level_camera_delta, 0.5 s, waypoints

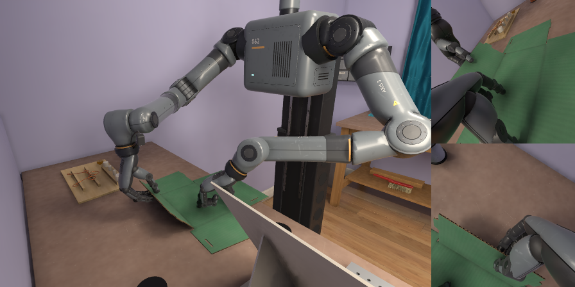R -195 374 625, 60 75 28, -61 65 -45, 7, tips 17 33 123, 24 58 124, 6 55 124, -13 54 121. L -11 429 631, -2 100 1, 99 2 -13, 63, tips 17 9 122, 28 -98 126, 6 -44 75, -13 -41 67. Base. Camera 445, -1 34 94, 100 2 0

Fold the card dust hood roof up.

R500500500499500501493t500509497i500493498m500495499r500500499 L502505499500500499497t501499500i500503501m500500499r500500499 B500500500
